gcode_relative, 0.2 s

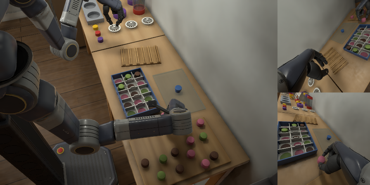R 497 -128 53, -21 24 -95, 67 74 4, 12, tips 15 28 124, 15 67 125, 6 43 71, -10 40 64, -22 39 58. L 399 325 211, 0 0 -100, -94 33 0, 13, tips 15 -33 124, 24 -61 126, 6 -61 126, -10 -40 66, -22 -39 59. Base. Camera 249 -578 852, 18 59 -79, 96 -29 0

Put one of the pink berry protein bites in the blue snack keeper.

T1 G91 G1 X-3.7 Y7.7 Z23.3 A0.0 B0.0 C0.0 S0.0
T2 G91 G1 X0.0 Y0.0 Z0.0 A0.0 B0.0 C0.0 S13.2
